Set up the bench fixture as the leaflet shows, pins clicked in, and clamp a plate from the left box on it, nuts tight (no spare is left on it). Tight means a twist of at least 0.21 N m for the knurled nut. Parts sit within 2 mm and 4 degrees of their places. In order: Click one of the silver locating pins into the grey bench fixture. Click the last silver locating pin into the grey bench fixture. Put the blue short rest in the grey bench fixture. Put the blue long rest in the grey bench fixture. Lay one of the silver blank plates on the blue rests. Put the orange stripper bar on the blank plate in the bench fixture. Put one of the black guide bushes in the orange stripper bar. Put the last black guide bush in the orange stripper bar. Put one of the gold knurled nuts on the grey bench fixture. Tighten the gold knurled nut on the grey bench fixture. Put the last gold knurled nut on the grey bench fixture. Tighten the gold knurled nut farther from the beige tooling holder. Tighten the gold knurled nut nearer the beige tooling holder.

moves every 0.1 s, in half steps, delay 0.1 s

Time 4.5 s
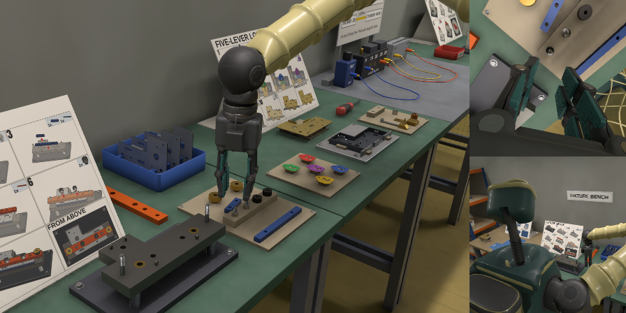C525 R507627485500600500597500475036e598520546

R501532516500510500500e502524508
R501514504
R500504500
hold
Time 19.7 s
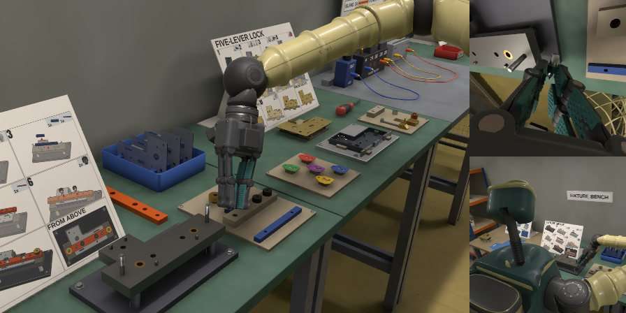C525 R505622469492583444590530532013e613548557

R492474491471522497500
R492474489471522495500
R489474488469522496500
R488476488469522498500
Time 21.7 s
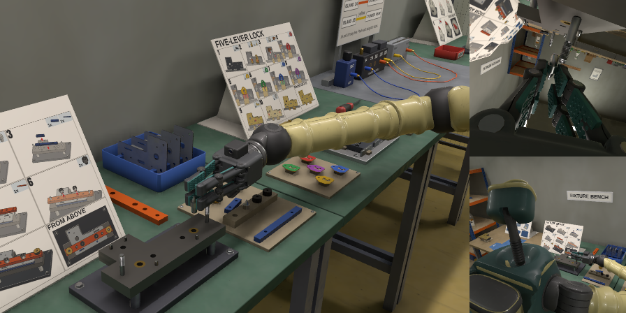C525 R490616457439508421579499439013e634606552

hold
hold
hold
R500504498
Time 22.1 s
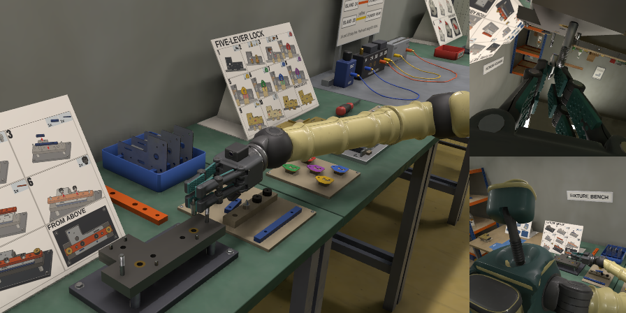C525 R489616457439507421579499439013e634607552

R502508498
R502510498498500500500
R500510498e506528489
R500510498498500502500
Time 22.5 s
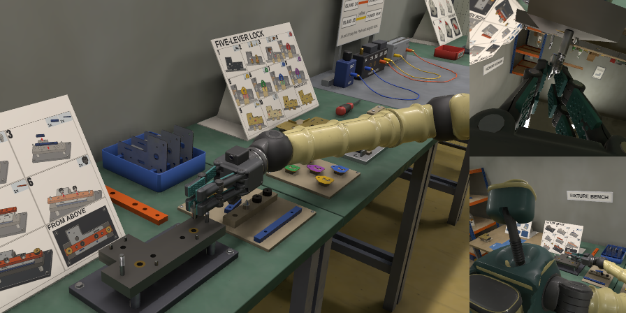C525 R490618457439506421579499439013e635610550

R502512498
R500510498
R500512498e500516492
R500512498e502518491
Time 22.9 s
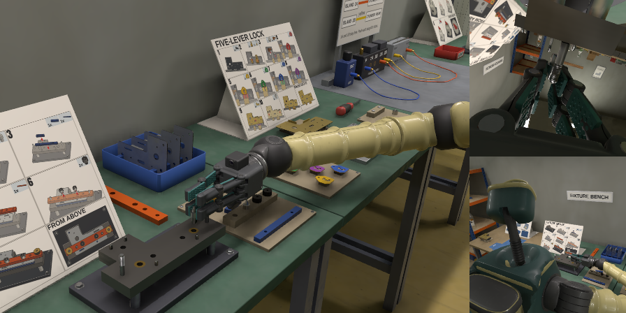C525 R490620457439505421579499439013e636614549

R500510500e502518491
R500510500e502518491
R500512500e503514493
R500512500e501510494
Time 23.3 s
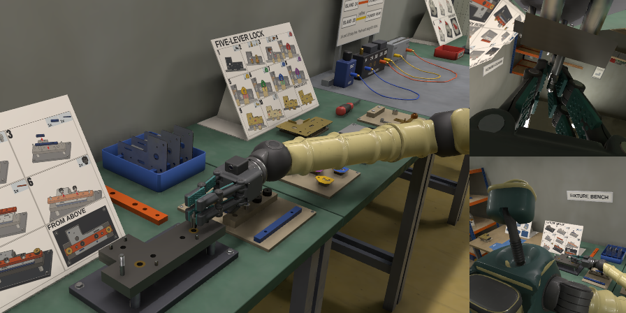C525 R490623457439505421579499439013e636618547

R500510500e501508496
R500510498
R500510500
R500510500
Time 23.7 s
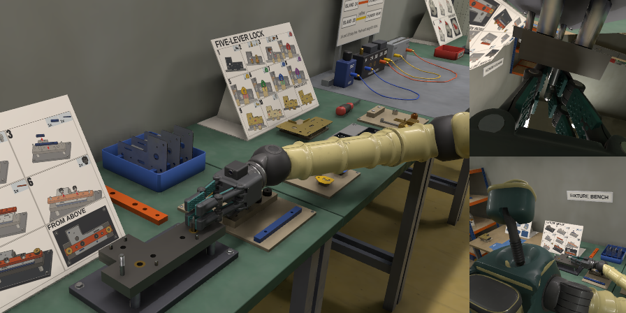C525 R490625456439505421579499439013e637619546

R500508500
hold
hold
R500500500500500500514
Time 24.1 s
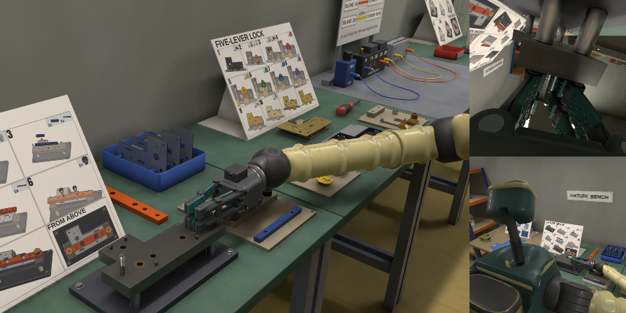C525 R490626457439505421579499439013e637620546

R500500500500500500508
hold
hold
hold
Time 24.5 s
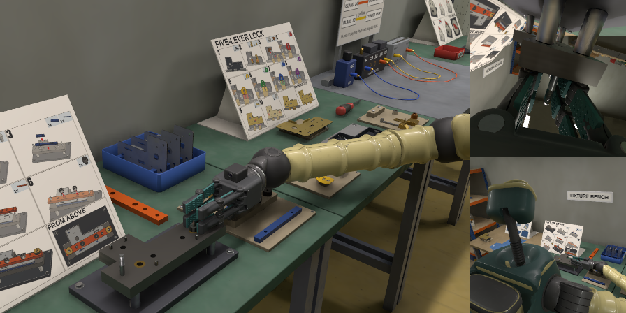C525 R490626457439505421579499439022e637620546

R500496498
R500494500
R500494500
hold
hold
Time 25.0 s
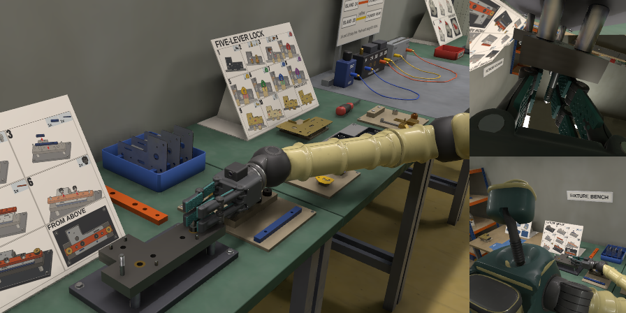C525 R490625457439505421579499439022e637620546

R500500498500500500478
hold
hold
hold
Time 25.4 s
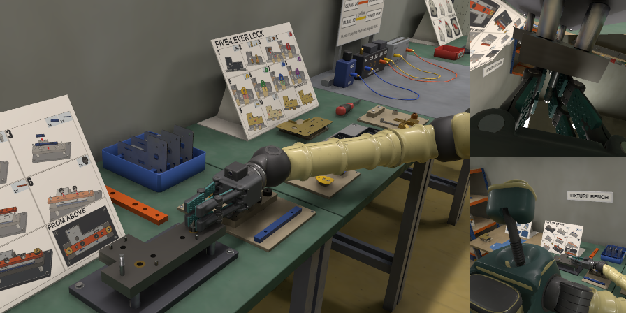C525 R490625457439505421579499439014e637620546

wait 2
R500500500
hold
R500502500
R500504500
R500506500
R500508500
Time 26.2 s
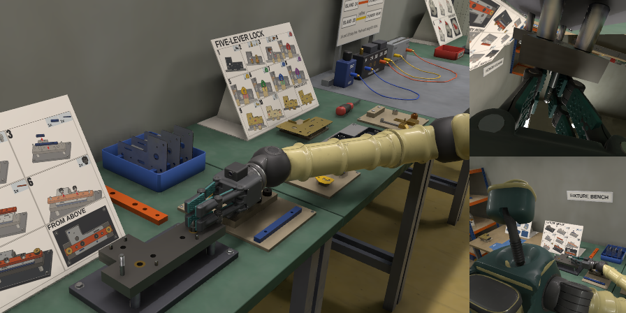C525 R490626457439505421579499439013e637620546

R500508500
R500510500
R500500500
hold
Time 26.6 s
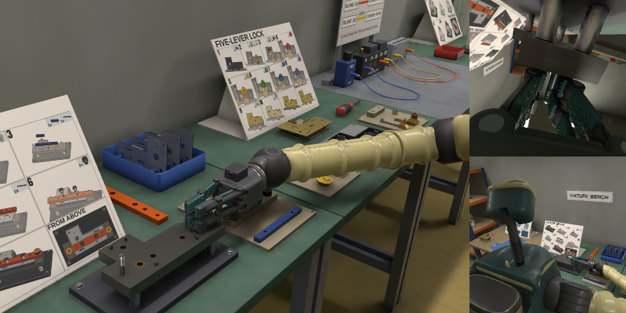C525 R490626457439505421579499439013e637620545

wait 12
R500498500
hold
hold
hold
hold
hold
hold
hold
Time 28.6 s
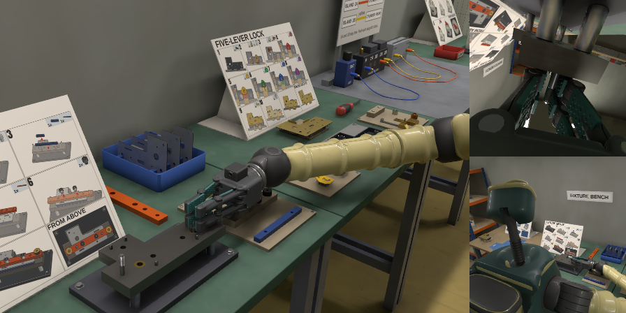C525 R490626457439505421579499439013e637620546

hold
R500496500
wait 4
R500498500500500500515
R500496500500500500522
R500484500
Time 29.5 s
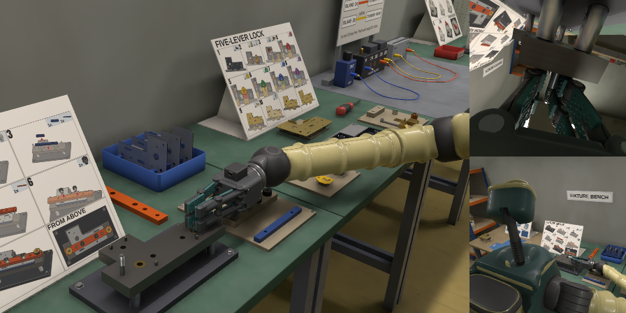C525 R490625457439505421579499439028e637619546

R500474500
R500462500502500498500
R502456500505500495500
R505456507516498489500e489418537
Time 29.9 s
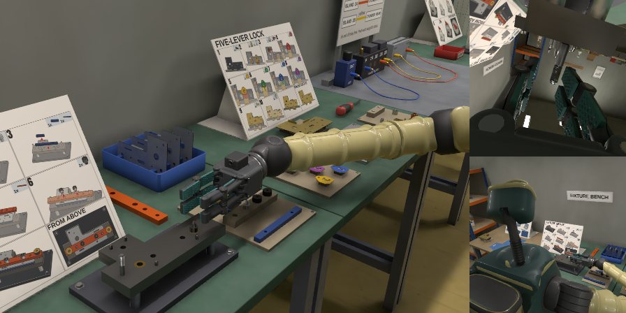C525 R490617457439508421579499439036e635612549

R511464514525498481500e490398541
R515478524528500478500
R518490529529500480500
R521496537528498478500
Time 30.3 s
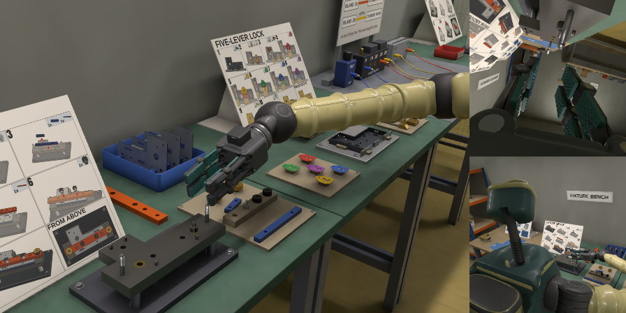C525 R493612462442531425579499439036e634589558

R523502536530498476500
R524506538532500476500
R524510538532500476500
R524512538532498476500
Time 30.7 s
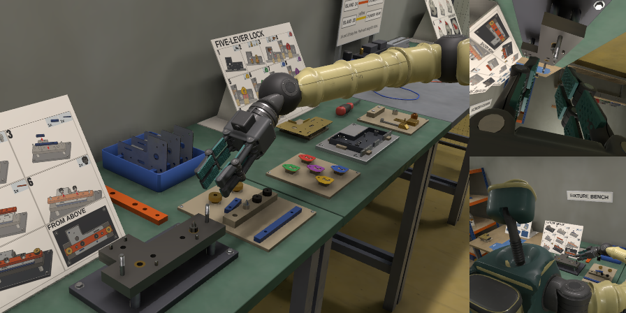C525 R498613470449556435579499438036e634570561

R522514539532498476500
R522514539532498476500e482450499
R523516536532500476500e484458499
R523518536532500476500
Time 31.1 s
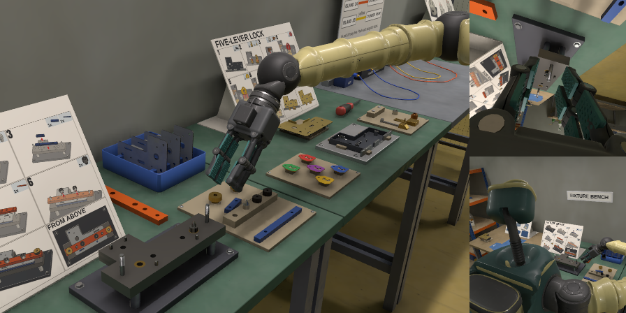C525 R503616479461578450579500438036e632559562

R521520535532498476500
R521520535532498474500
R521520535532498474500
R521522533532498476500
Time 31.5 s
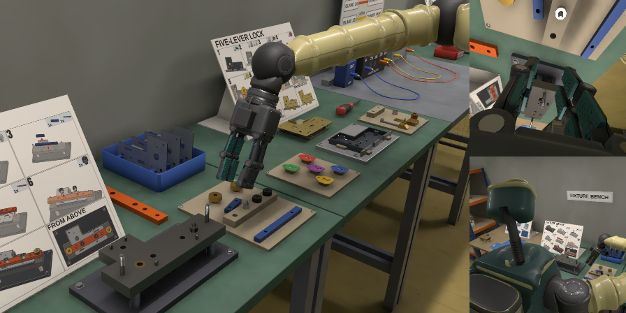C525 R508621487477592470579499439036e626550561

R520526531532500476500
R520528529532500476500
R517530527532498476500
R512532518524498479500
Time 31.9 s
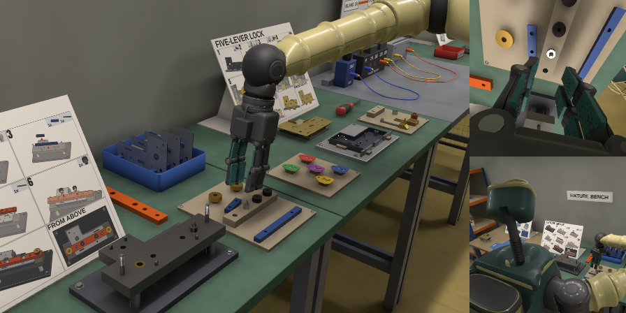C525 R512627495494599492579500439036e617543558

R505528507518498486500
R504520499511498492500
R502508498e491506498
hold
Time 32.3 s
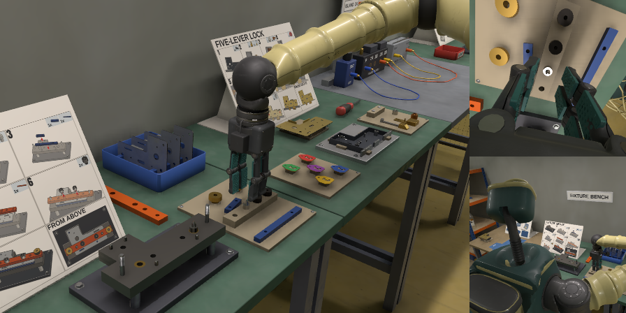C525 R513631496501600501579500439036e612543556

hold
hold
hold
hold
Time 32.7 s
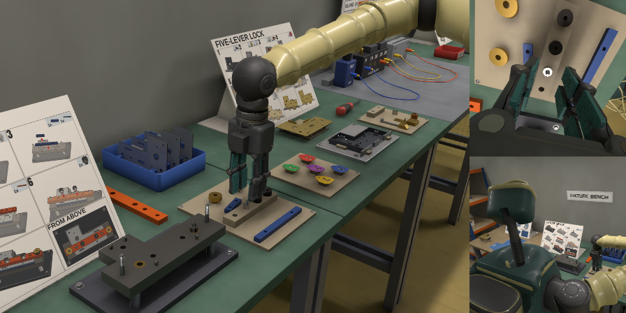C525 R513631496501600501579500439036e612543556

R499502496
hold
hold
hold
R500508500498502500490
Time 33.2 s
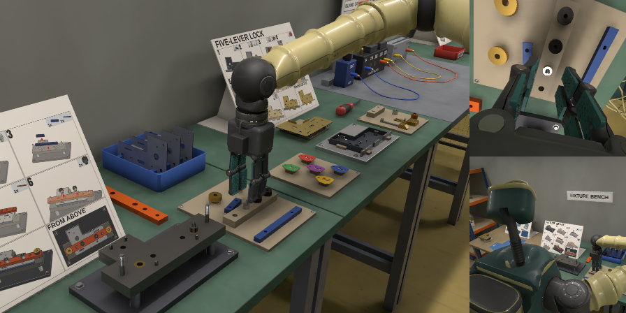C525 R513631495501600501579500439036e612543556

R500518500
R500526502
R500528500500500502500
R500524500
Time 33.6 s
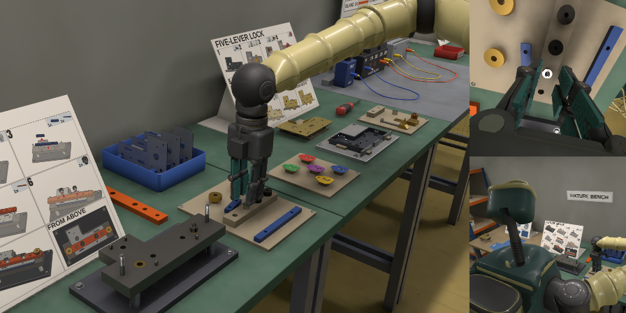C525 R513636496501600500579499438026e611546556

R500520500
R500512500
hold
hold
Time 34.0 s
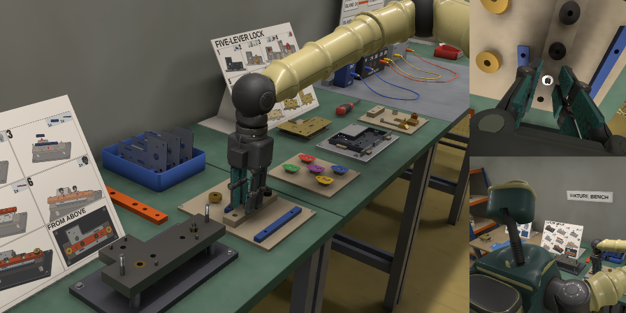C525 R513639496500600500579500438026e611547556

R500498498500500500496
hold
hold
hold
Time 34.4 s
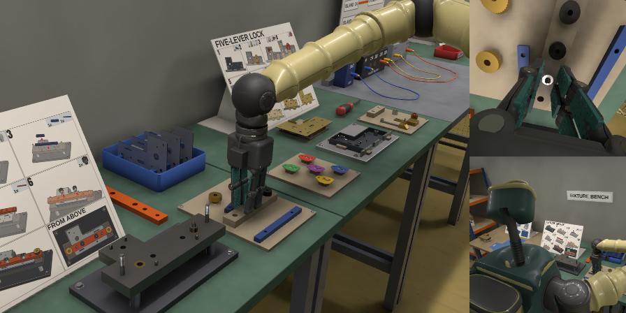C525 R513639496500600500579500438022e611547556

R500500500500500500478
hold
hold
hold
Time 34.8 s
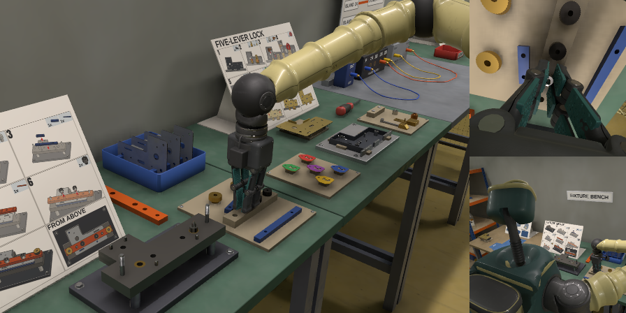C525 R513639496500600500579500438010e611547556

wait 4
R500498500
hold
hold
hold
R500488500
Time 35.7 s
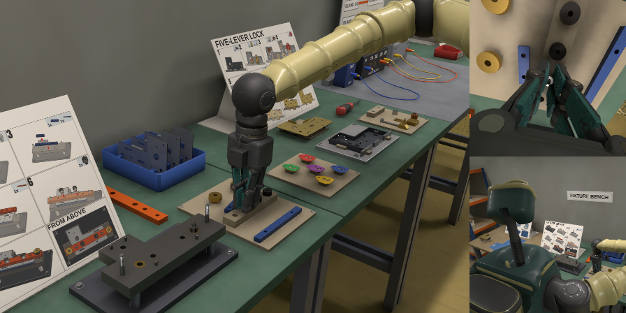C525 R513639496500600500579500438009e611547556

R500472500
R497454496500498500500
R492444491500494500500e500480498
R473438475500488500500
